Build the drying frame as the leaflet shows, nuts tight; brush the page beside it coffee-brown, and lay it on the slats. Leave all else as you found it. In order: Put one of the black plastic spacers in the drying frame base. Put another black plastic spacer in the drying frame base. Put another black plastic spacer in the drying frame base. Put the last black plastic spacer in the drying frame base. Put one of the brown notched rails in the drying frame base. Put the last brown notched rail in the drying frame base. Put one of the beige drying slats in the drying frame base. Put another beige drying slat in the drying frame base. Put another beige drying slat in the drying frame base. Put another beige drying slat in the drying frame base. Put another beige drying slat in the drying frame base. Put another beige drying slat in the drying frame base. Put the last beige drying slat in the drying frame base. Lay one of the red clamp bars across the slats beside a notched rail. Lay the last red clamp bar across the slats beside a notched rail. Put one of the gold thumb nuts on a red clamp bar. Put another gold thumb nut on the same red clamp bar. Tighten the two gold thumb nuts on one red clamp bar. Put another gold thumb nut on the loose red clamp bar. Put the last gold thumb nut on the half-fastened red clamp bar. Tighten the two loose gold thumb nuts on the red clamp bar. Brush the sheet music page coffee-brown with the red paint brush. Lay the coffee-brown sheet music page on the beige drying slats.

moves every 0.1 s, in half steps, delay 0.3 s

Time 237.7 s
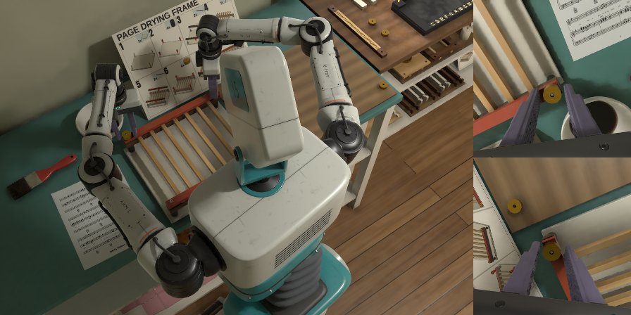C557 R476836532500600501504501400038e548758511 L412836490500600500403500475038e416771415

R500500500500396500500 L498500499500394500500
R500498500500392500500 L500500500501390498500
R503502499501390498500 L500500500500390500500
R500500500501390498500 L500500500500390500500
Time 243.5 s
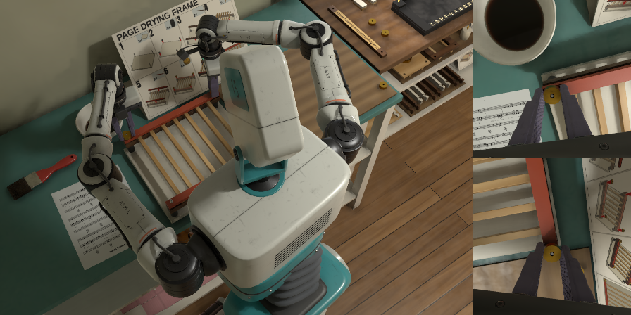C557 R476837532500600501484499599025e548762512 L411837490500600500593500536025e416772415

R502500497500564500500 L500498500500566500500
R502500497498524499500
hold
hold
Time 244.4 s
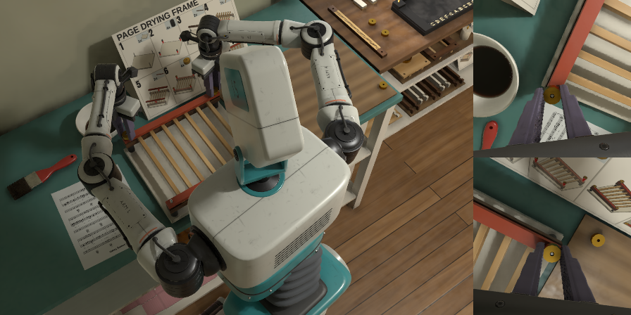C557 R476837532499600501560499580025e548762512 L412837490500600500591500459025e416771415

R501498496499612502500 L500498500502614501500e497494501
R501498496499604502500e500496500 L500498500502606501500
R499498494499566502500 L497500501500566500500
R499498494499526502500 L500500500500526500500
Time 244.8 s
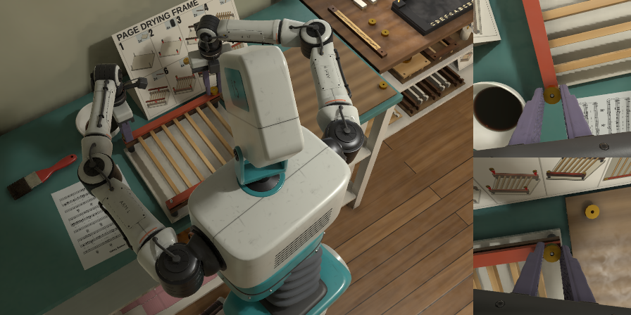C557 R476837533500600501598500519025e548761511 L412837490500600499540499408026e416771415

hold
hold
R498498496497546501500
R498498496499592502500
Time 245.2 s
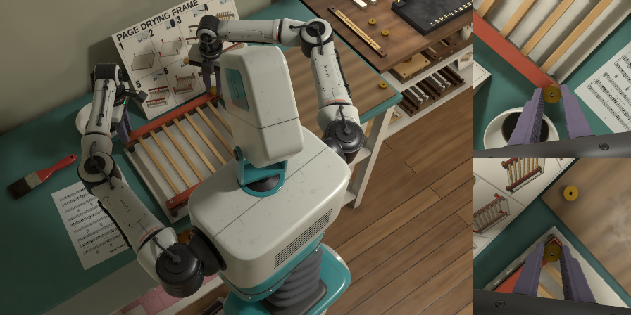C557 R476837532500600501595500470025e548760511 L411836490500600500490500401026e416770415

R498498496499610502500
R499498497499612502500e498490499
R501498498499612502500
R503500499500602500500
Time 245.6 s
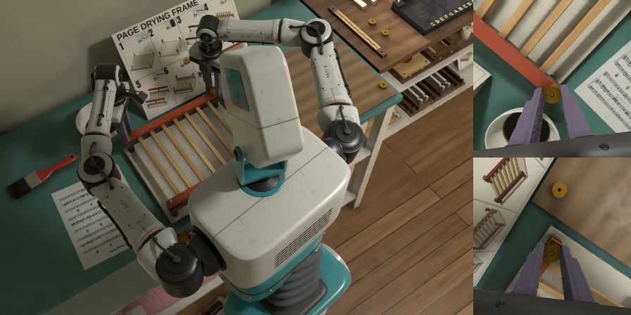C557 R476837532500600501581501441026e548760511 L411836490500600500489500401026e416770415

R501500498500564500500
hold
hold
hold
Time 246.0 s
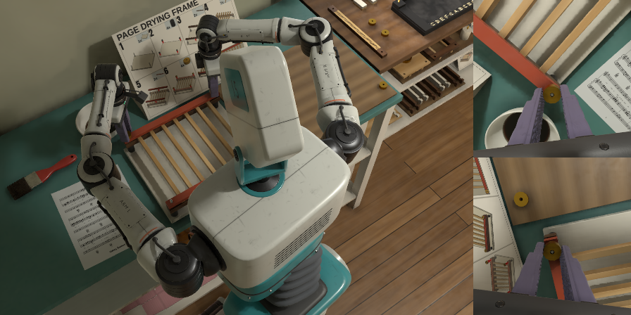C557 R476837532500600501514501401027e547758511 L411836490500600500489500401026e416770415

R502500497500502500515 L502500501500498500516
hold
hold
hold
hold
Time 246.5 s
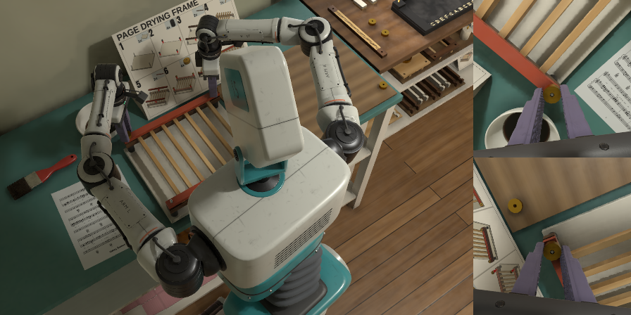C557 R476837532500600501504501400027e547758511 L411836490500600500489500401026e416770415

hold
hold
hold
hold
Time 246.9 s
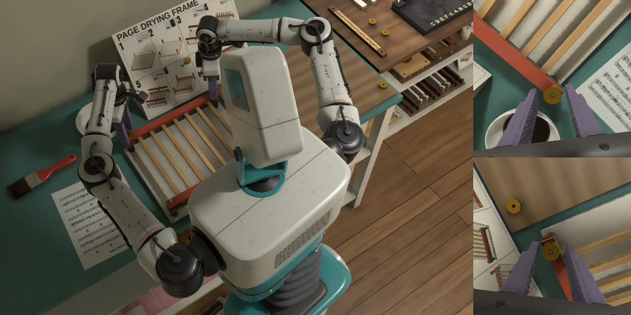C557 R476837532500600501503501400042e548758511 L412836490500600500490500401042e416770415

hold
R501502503
hold
R500502500
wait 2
R500488500 L500484500
R502472504500498500506 L499464497500498500500
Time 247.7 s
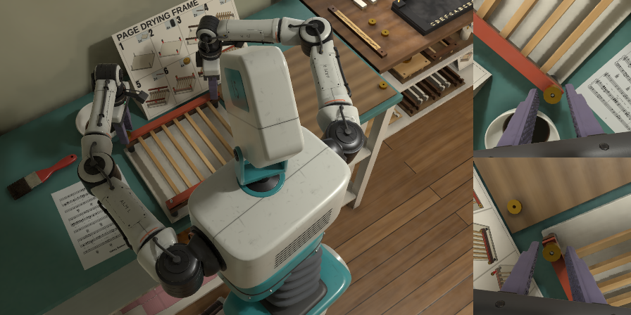C557 R476837532500600501503501400042e548758511 L412837490500600500490500400042e416770415

R511456517500492500500 L496442488500486500500
R520452532498486499500 L490432475500472500500
R532464554498482499497 L480446451500466500500
R542486568500482500500 L470468425500464500500
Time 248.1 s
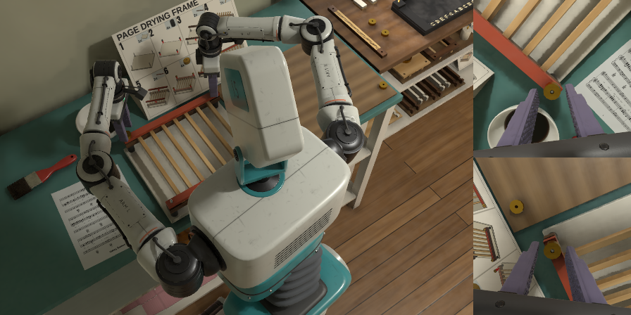C557 R477833533500600501505501400045e548757511 L411831489500600500492500400042e416768415

R543516569500482500500 L465488408499464497500
R537540560500480500500 L461496398499464497500e434500404
R525562542500480500500 L459502394498464499500
R514570526500484500500 L459502394498464499500
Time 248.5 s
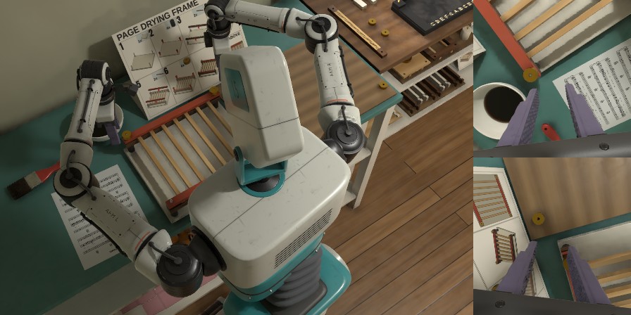C557 R484827545500600500518500402048e551756511 L407821477499600501518501402042e406764404

R507558512503488499500 L461502396498466499500
R501538503503494499500 L459502394497466498500
R500516500 L459502394497464498500
L460502397498464499500
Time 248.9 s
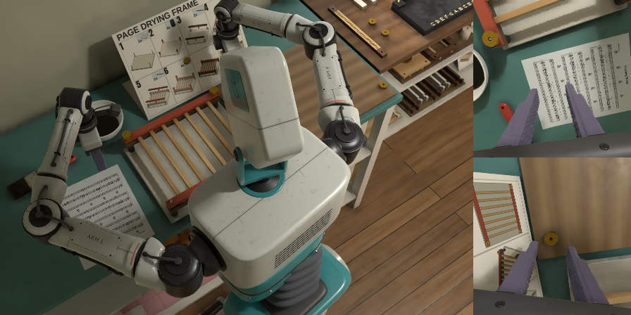C557 R489841553500600499530499405045e550763512 L398821454499600501543502410042e394765382

R500500500 L462500401498466499500e494496403
L465500408498470499500
L474500430498476499500
L483502456498484499500
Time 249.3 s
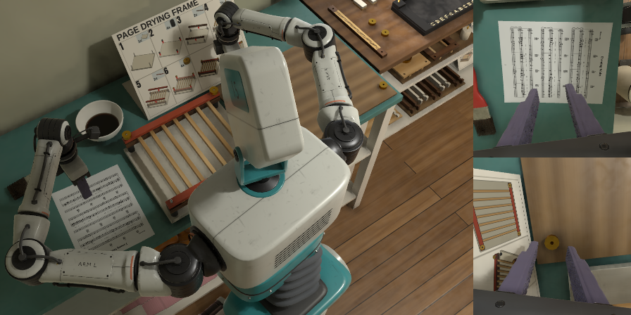C557 R489844553500600500532500405045e550765512 L390821432499600501566501425042e389767360

L491500480
hold
L500500500
hold
